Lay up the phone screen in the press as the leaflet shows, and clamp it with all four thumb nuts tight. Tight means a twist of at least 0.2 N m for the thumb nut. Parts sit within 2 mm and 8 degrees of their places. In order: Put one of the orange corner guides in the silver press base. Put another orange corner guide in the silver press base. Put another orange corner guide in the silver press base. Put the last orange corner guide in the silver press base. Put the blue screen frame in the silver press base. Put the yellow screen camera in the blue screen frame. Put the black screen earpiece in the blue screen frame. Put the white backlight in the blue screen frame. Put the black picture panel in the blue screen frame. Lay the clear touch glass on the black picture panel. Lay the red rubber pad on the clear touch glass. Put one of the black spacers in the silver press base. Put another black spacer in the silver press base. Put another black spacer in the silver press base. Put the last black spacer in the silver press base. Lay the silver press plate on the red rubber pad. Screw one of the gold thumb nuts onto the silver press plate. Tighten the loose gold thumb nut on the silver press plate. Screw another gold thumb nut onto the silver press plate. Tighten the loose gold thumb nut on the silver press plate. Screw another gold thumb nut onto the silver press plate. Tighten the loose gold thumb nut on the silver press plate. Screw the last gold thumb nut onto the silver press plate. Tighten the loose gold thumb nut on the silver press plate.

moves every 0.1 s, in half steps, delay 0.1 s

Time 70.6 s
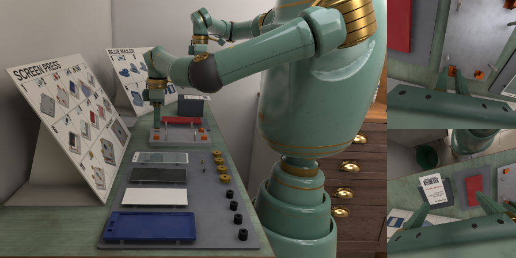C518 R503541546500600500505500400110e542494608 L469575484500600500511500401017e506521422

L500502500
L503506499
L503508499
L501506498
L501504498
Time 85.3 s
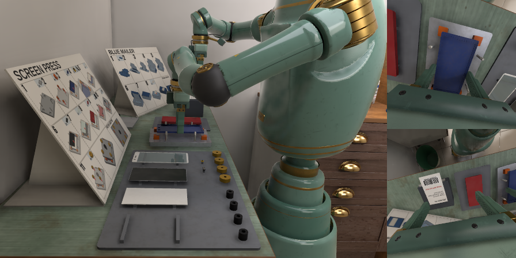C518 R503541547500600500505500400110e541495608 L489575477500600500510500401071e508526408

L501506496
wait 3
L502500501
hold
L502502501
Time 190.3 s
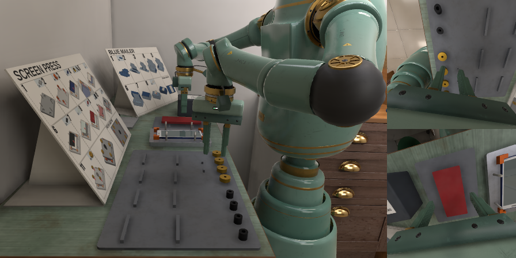C518 R490570521500600501505501400085e519515587 L513567408500600500402500518030e548516347

R500518500 L526508426500468500500
R501516498 L529518421500474500500
R501516498 L523532434500484500500
R500516500 L516542455
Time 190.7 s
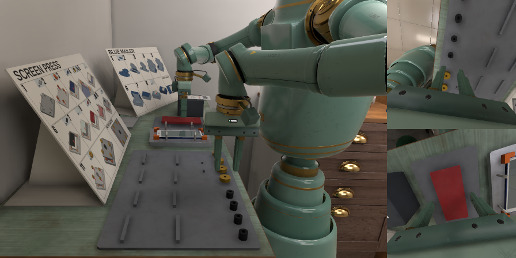C518 R490574521500600501505501400085e520518587 L518570392500600500400500496030e564505339

R499514502 L507536478
R500510500 L503522492
L501510498
hold
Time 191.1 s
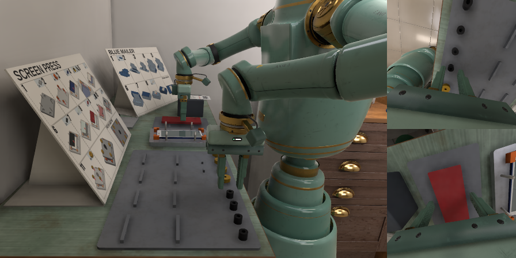C518 R490577521500600501505501400085e520520586 L520577388500600500400500495030e568502338

hold
R499506502500500500497
R499512502500500500494
R501514503
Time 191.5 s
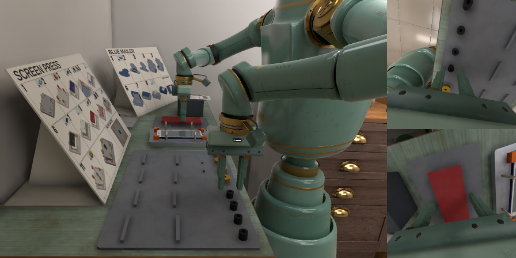C518 R490578521500600501505501400079e521520586 L520577388500600500400500495030e568502338

R501514503
hold
R500502500
hold
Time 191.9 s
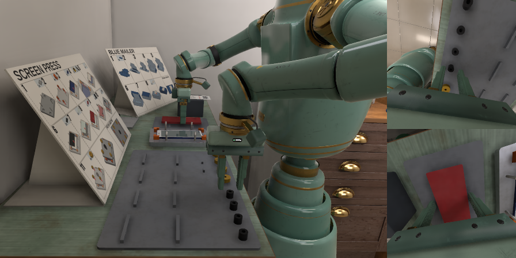C518 R490580521500600501505501400079e521521586 L520577388500600500400500495030e568502338

hold
R502500501500500500497
hold
R500500500500500500497
R500498500500500500497
R500498500500500500497
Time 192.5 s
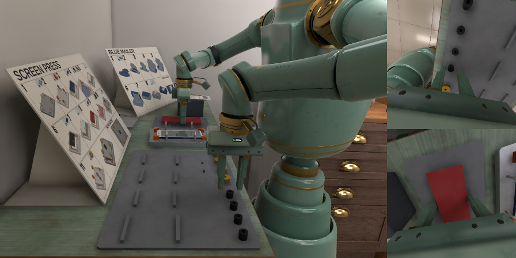C518 R490580521500600501505501400074e521521586 L520577388500600500400500495030e568502338

R500500500500500500497
R500500500500500500497
hold
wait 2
R503490499
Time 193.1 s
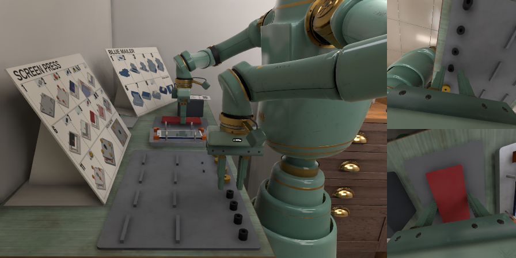C518 R490580521500600501505501400072e521521586 L520577388500600500400500495030e568502338

R502478497
R498450484
R497428469
R496442442500498500500e453482459
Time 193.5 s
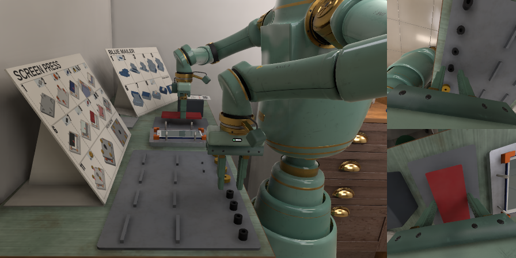C518 R489573519500600501505501400072e519519586 L520577388500600500400500495030e568502338

R498468417500496500500e447498435
R502488405500496500500e449504422
R506498402500494500500e455506417
R507502404e460510413 L502500501
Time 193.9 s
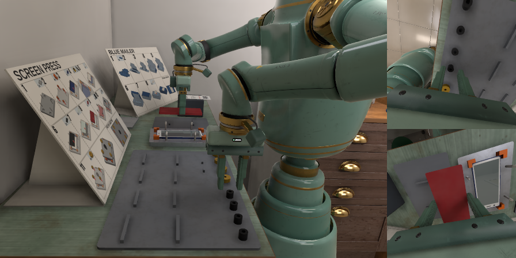C518 R489567501500600501507501400072e508516573 L519577388500600500400500495030e568502338

R506502402498496499500
R503508417
R502514436499498502500
R502520458499498502500
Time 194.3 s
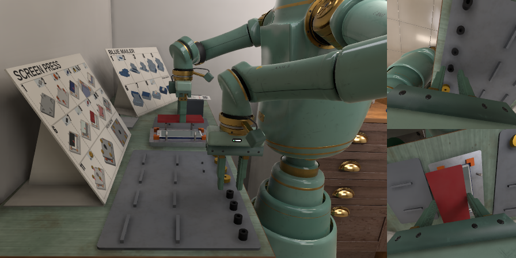C518 R490568482501600501510501400072e501518555 L519577388500600500400500495030e568502338

R500526476
R500526490
R499520497
R500512500
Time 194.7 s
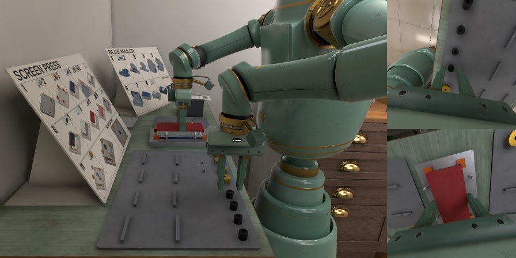C518 R490574477501600501511501401072e501521549 L519577388500600500400500495030e568502338

R501506498
R503502499
R502500501
hold
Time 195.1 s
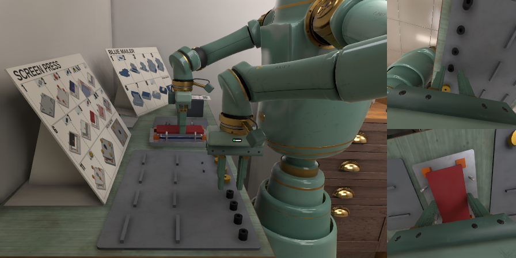C518 R490575477500600501511501401072e502523548 L520577388500600500400500495030e568502338

hold
R500500500
R500502500
R500504500
R502506501e507512500
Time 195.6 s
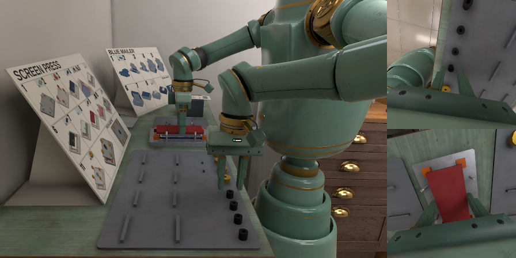C518 R490575477500600501511501401072e502523548 L520577388500600500400500495030e568502338

R503504499
R501502498
hold
hold
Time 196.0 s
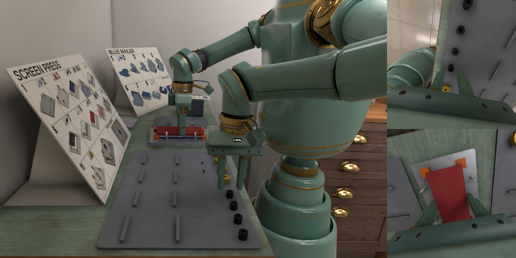C518 R490577477500600501511501401072e503525548 L520577388500600500400500495030e568502338

hold
R500500500
hold
R500502500
R498504499
R500504500
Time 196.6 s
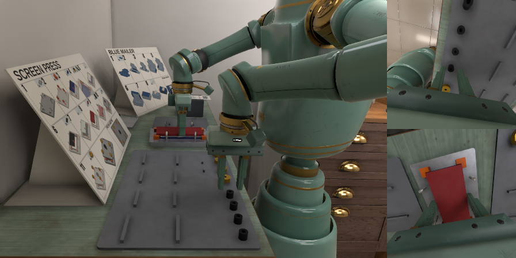C518 R490577477500600501511501401072e503525548 L520577388500600500400500495030e568502338

hold
R500502500
hold
hold
R500500500500500500507
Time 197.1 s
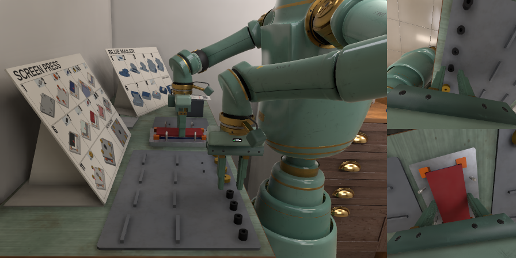C518 R490577477500600501511501401072e503525548 L520577388500600500400500495030e568502338

hold
hold
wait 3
R502492501
R499480502
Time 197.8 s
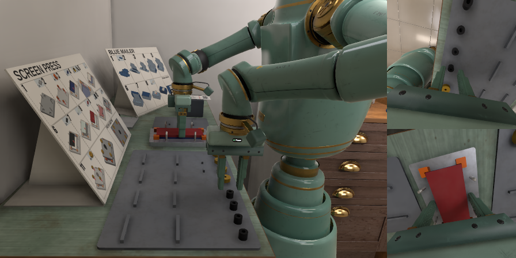C518 R489578477500600501511501401079e503525548 L520577388500600500400500495030e568502338

R493454507 L502500501
R484436516500502500497 L503502499
R463444530500502500507
R440462542500504500497 L501502498500500500503
